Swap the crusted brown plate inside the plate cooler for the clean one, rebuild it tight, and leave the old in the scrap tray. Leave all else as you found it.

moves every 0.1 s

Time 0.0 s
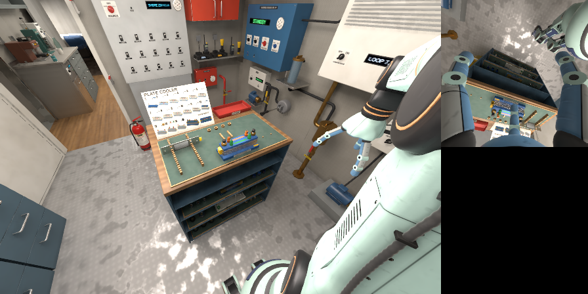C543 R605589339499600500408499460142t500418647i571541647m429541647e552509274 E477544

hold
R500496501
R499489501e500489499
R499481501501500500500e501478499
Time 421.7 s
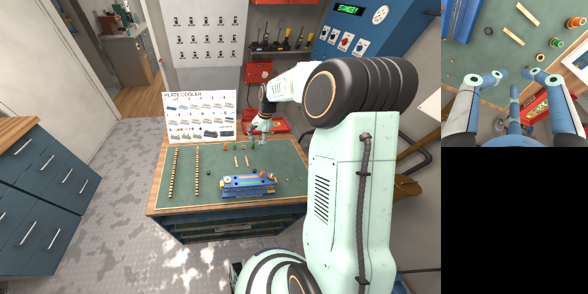C548 R549631382500600498484501599028t500478646i519511646m481511646e551528304 E495549

R501507542501506500500
R501514535501505500500
R500522523501504500500
R500528513
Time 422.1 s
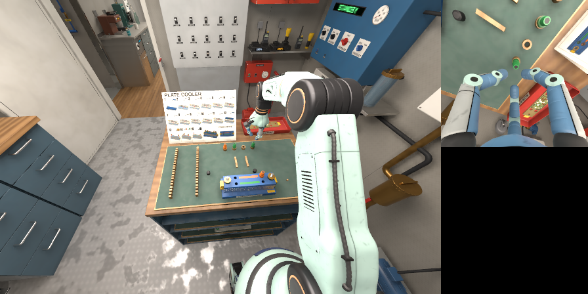C548 R549638396500600498491502600028t500478646i519511646m481511646e551541316 E495549

R500528506
R500523502
R500514499
hold
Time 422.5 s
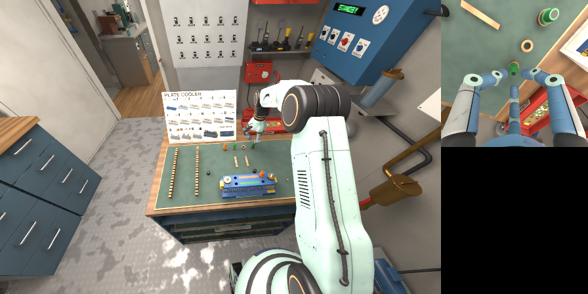C548 R549646397500600499491501600028t500478646i519511646m481511646e551545320 E495549

hold
R500500500
hold
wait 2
R500509499
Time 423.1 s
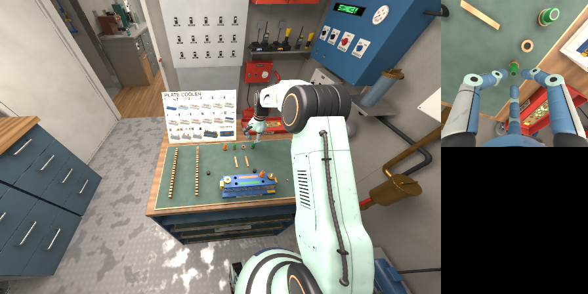C548 R549647397500600499491501600028t500478646i519511646m481511646e551545320 E495549

R501518499
R501519499
R500513499
R500506500
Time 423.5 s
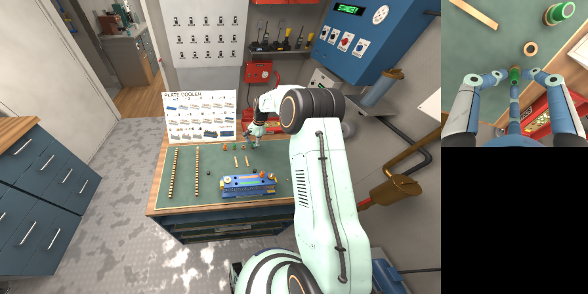C548 R549653396500600499491501600028t500478646i519511646m481511646e551548322 E495549

R500502500
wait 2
Rt500505500i497498500m503498500
hold
Rt500505500i497498500m504498500
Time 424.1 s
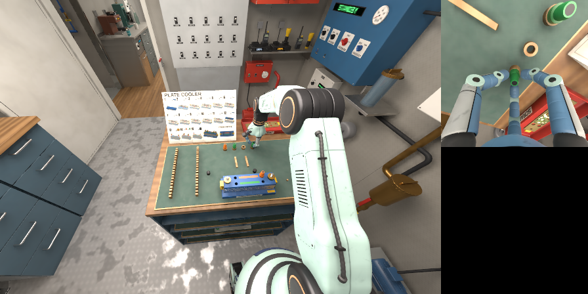C548 R549654396500600499491501600023t500482646i517510646m483510646e551548322 E495549

Rt500505500i497498500m504498500
Rt500505500i497498500m504498500
Rt500505500i496498500m504498500
Rt500505500i496498500m504498500
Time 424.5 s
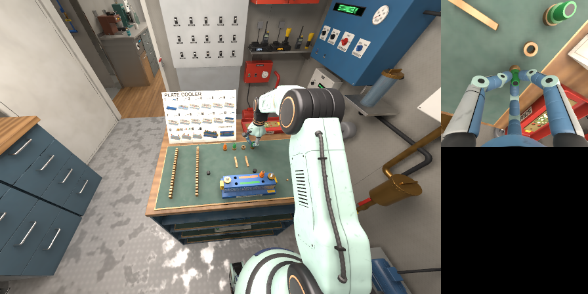C548 R549654396500600499491501600013t500487647i514508646m487508647e551548322 E495549

Rt500499500i496498500m499500500
Rt500503498i496498498m504497498
Rt500510495i489494494m512493493
Rt500513494i487493492m515492491
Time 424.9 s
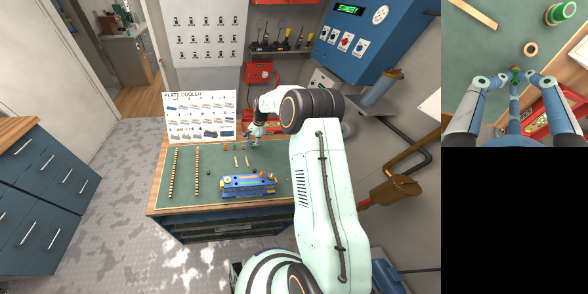C548 R549654396500600499491501600010t500488646i512507646m487507646e551548322 E495549

Rt500511494
Rm514492492
R500498500
R500494500t500510495
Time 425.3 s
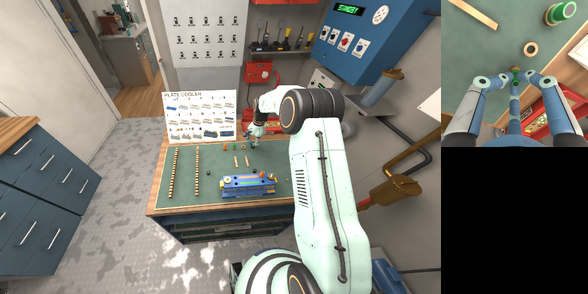C548 R549653396500600499491501600009t500490646i512507646m488507646e551548322 E495549

R500492500
R500491500
R500490501
R500489501
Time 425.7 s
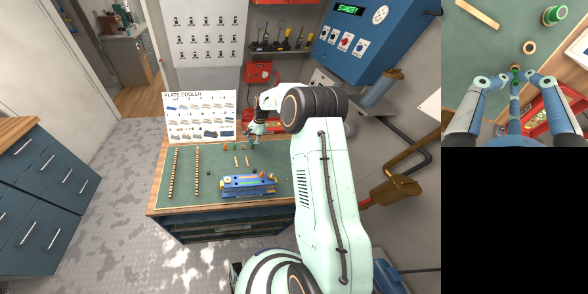C548 R549650396500600499491501600009t500489646i512507646m488507646e551546321 E495549

R500482500
R500472500i487493492m514491492
R500463500
R500459499
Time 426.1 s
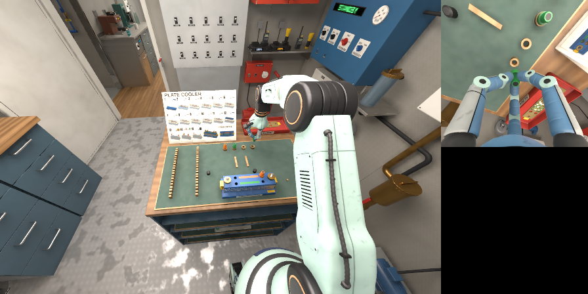C548 R549638396500600499491501600009t500489646i512507646m488507646e551542317 E495549

R500461495
R500468488500499500500t500511494i486492491m515491491
R500476477500497500500
R500485464499495500500
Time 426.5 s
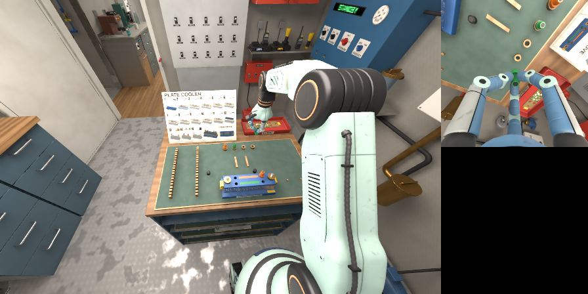C548 R549625392500600500489500599009t500489646i512507646m488507646e551532309 E495549

R500492454499494500500t500512494i485492491m516490490
R500497449500493500500t500514492i483490489m518489488
R500499446500493500500i482490488m519489487
R500499446499493500500m519489488
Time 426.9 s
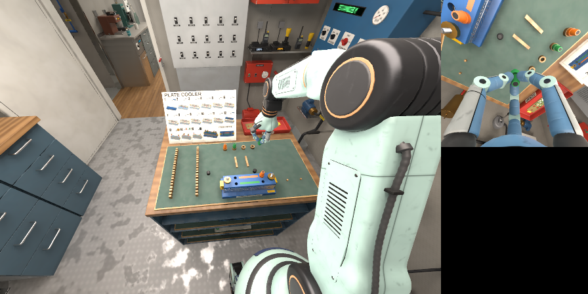C548 R549622372500600500480499598009t500490646i512506646m488507646e551519293 E495549

R499499447498493500500
R499499447499493500500
R500500447499493500500
R500499446499493500500
